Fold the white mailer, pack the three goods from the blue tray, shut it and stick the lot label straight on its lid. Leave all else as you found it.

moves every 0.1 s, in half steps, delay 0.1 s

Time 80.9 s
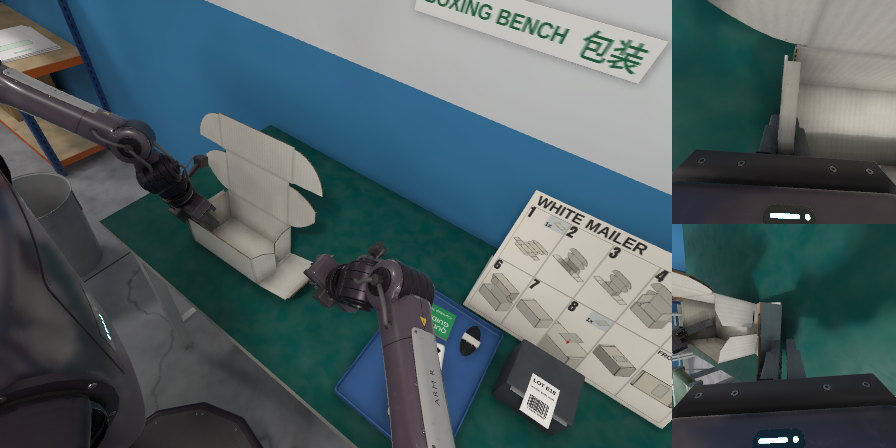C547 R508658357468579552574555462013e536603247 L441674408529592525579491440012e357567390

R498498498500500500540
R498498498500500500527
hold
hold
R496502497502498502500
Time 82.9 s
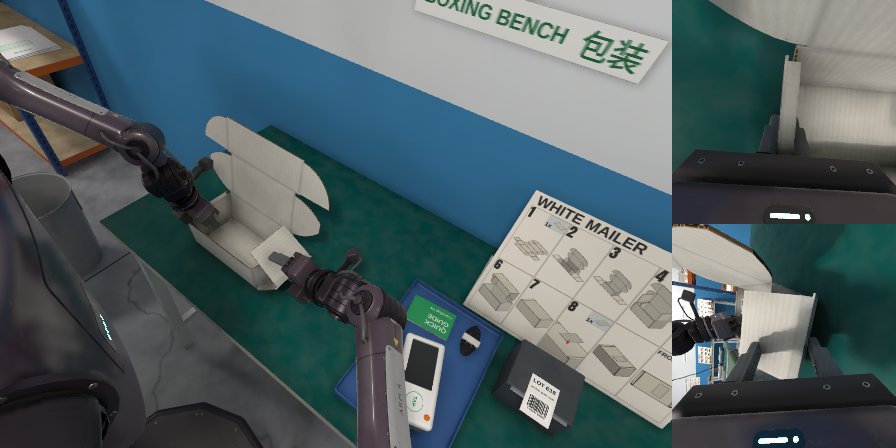C547 R489659367442550564557581487062e527613248 L442674407523593529580500439012e360569392

R472482516506502487500 L498498498
R469486518502504486500
R469490520496506483500
R473496519491510479500
R482502516485512474500 L500498498502500500500
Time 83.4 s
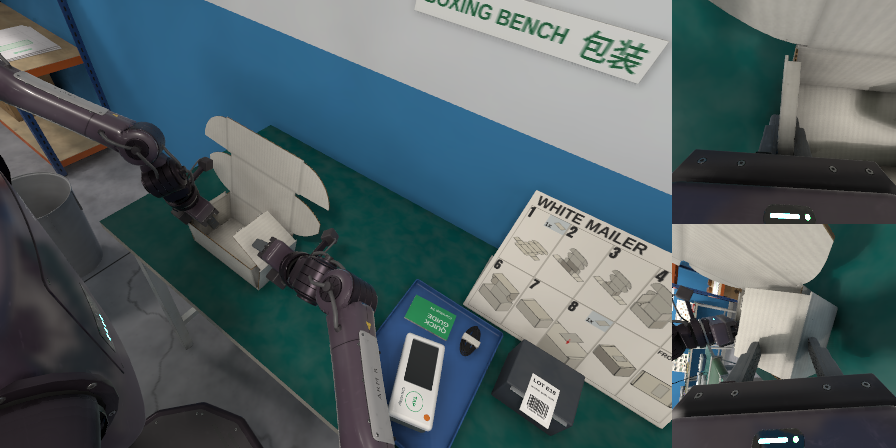C547 R481656372452557567568573487062e525615252 L441674407523593530580500440012e360569392

R489504509480514471500
R493504505478518469500
R496504503476518469500
R497506504476518469500
R499510504476518469500
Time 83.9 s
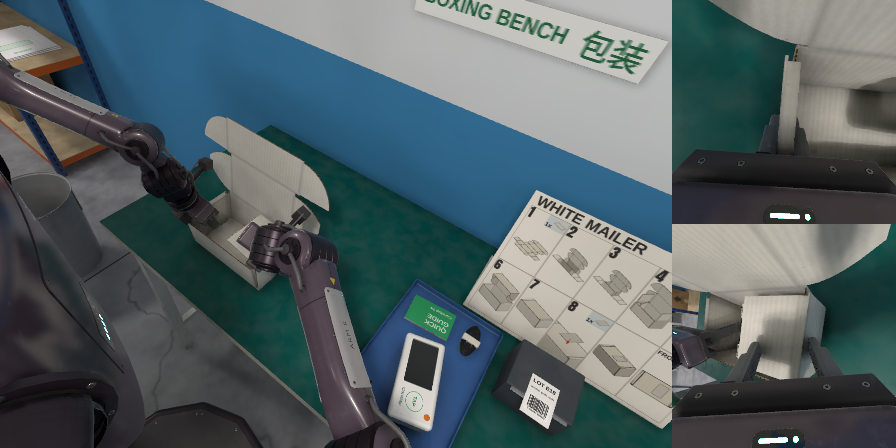C547 R478657376484580558582544463062e523613265 L441674407522593530580500440012e360569392

R501514504474518468500
R502518502474518468500
R502520502476518470500
R502528500481514477500
R502536498488508484500
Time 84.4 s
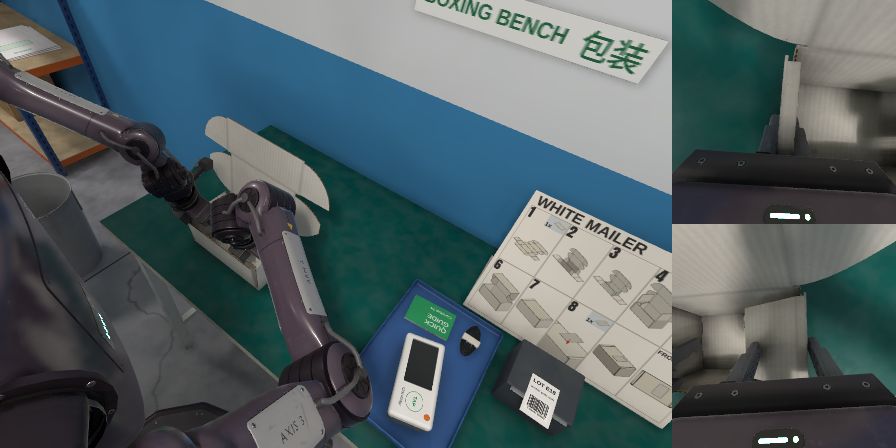C547 R478661378517591539582509443062e511610287 L441674407522593530580500440012e360569392

R509540495491506491500
R517536492493504495500
R528528486492502499500
R534518484
R524508489498500502500
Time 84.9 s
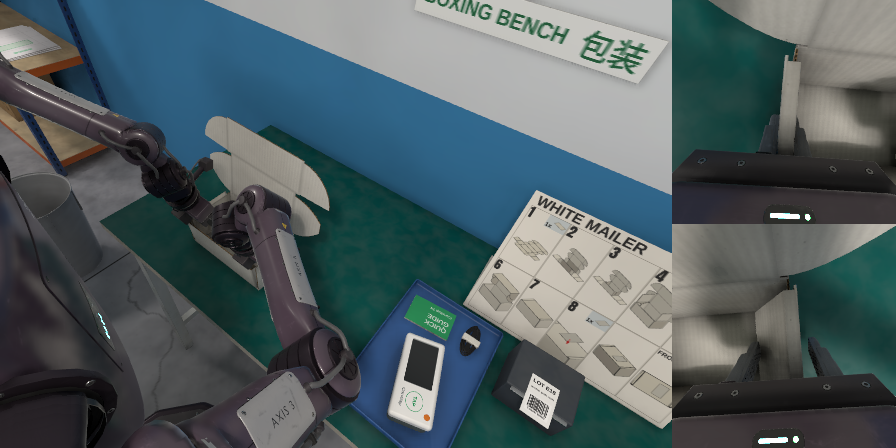C547 R482671376524592530580500439062e507609290 L441674407522593530580500440012e360569392

hold
hold
hold
R500498498500500500493
R501498496
hold
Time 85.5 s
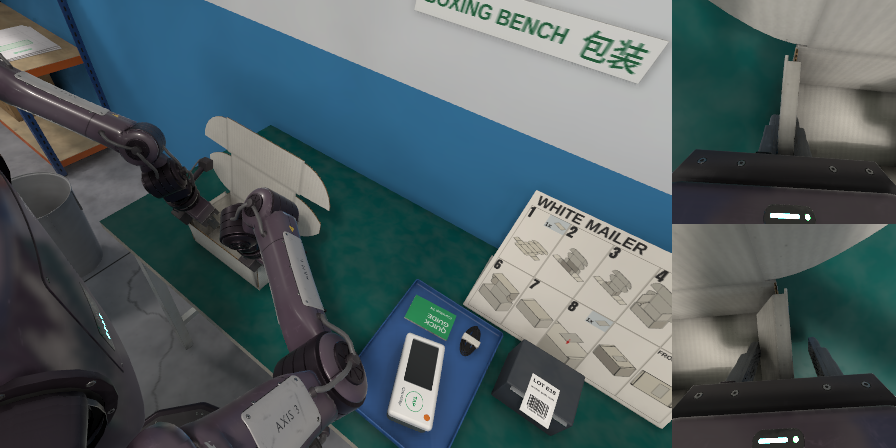C547 R484671376523593530580500440062e509609289 L441674407523593530580500440012e360569392

R501498496500500500504
hold
R500498498500500500493
hold
hold
R500498498500500498493
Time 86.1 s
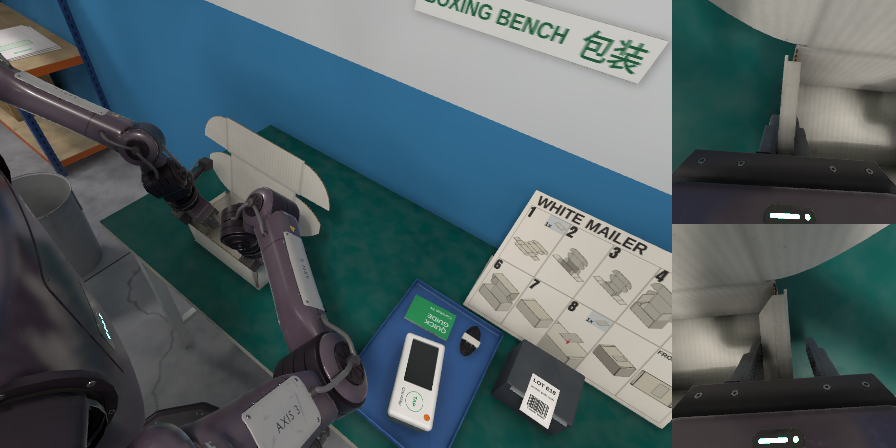C547 R484671376522593530580500440052e509609289 L441674407523593530580500440012e360569392

R501498496500500498493
R501498496500502500493
R501500496500502500493
R501500496500500500493
R501500496500500500493
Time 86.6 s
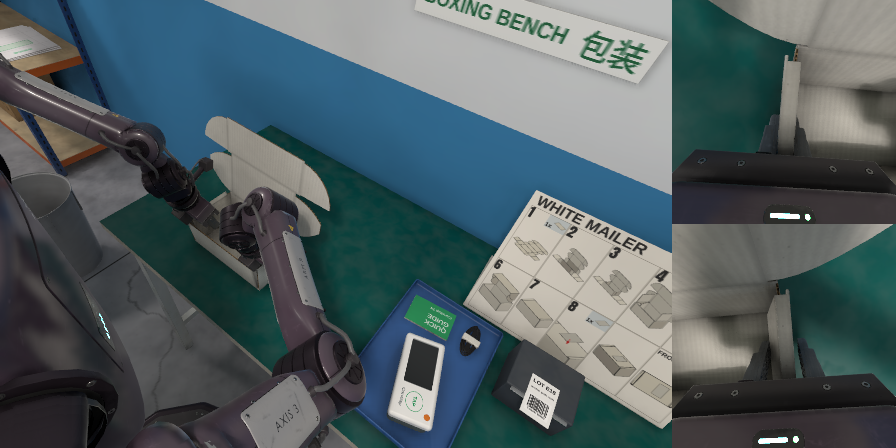C547 R484671376523593530579500439035e509609289 L441674407523593530580500440012e360569392

R503500496500500500493
R505500495500500498493
R505500495
R503500494498500498493
hold
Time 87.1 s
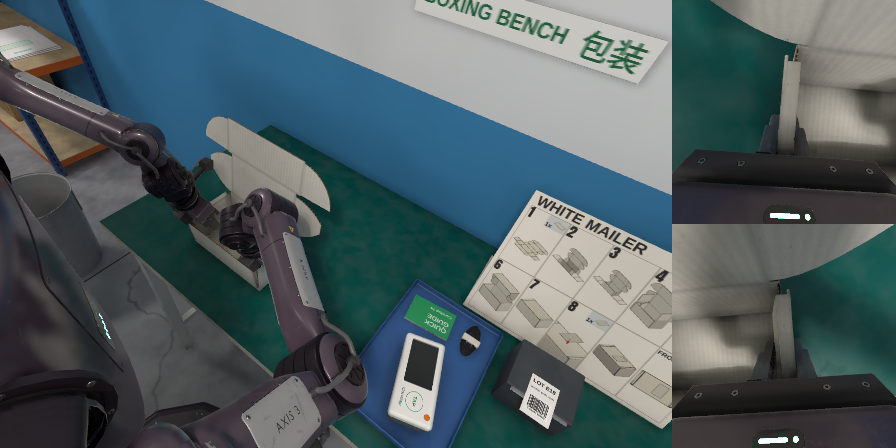C547 R484671376523592531580501439022e509609289 L442674407523593530580500439012e360569392

R501500496500500500493
hold
R500500498498500500496
hold
R500500498500500500496
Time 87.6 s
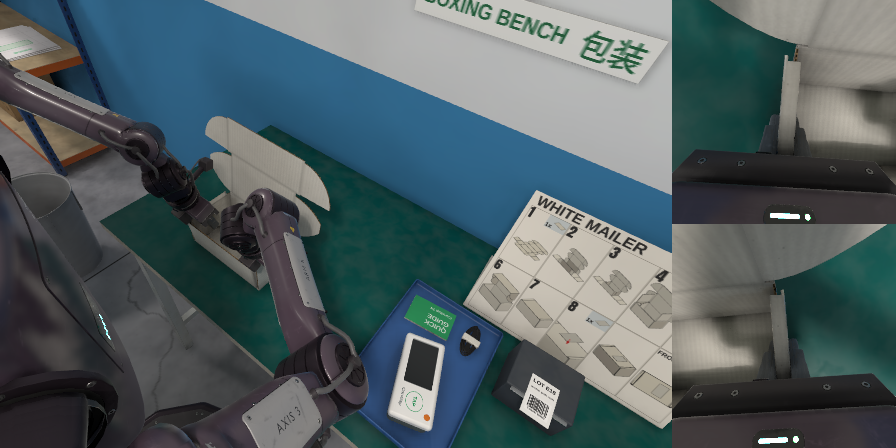C547 R484671376523593530580500439012e509609289 L441674407522593529580500440012e360569392

R500500498500500500500
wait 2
R498508498500500500509
R498516498
R499524496
R499530496
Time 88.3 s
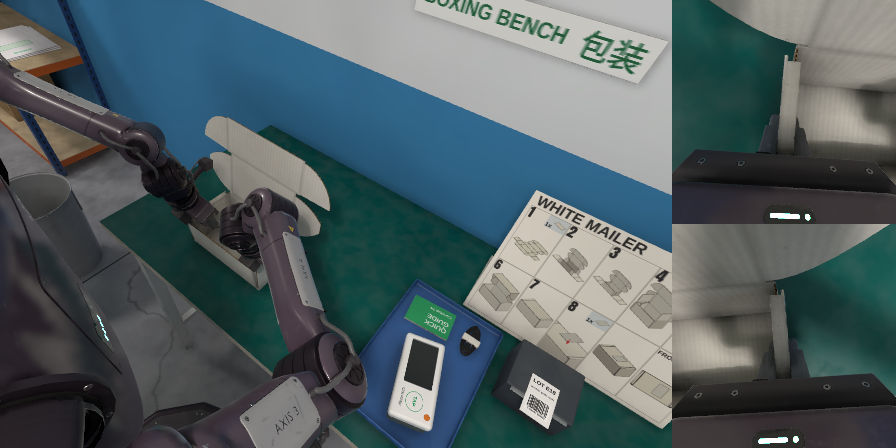C547 R484671376523592530580500440012e509609289 L441674407522593530580500440012e360569392

R501530496
hold
hold
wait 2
R516508488 L515496490
R533506480500498500500 L531496480502498500500
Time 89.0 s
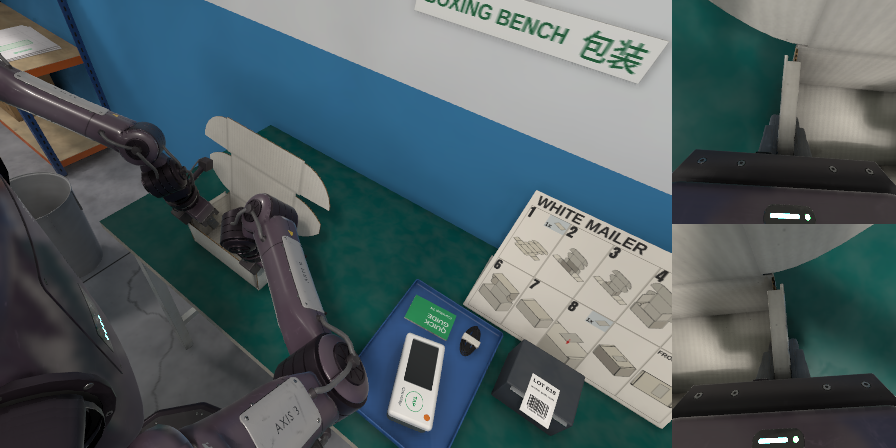C547 R484674376523593530580500440013e509609289 L441674407522593530580500440012e360569392

R544506474 L542496473
R546506474 L542496471
R542506475500498498500e522502473 L540498473500498498500
R540506475 L540500473500498498500
R540506475 L540500475500498498500
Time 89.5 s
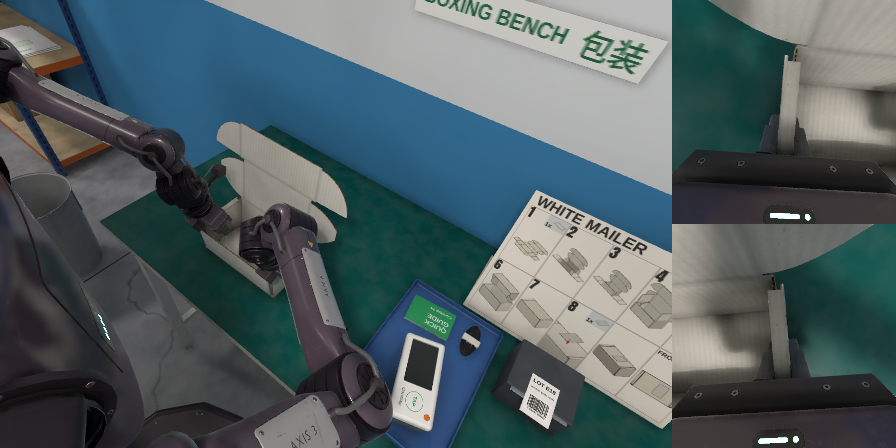C547 R494674371522593531581500441013e516609282 L450674402521593530581501441012e368574395

R540508475500498500500 L540500475
R541508477 L540500473500496500500
R537510477500498500500 L540500475
R524510485 L526500483
hold
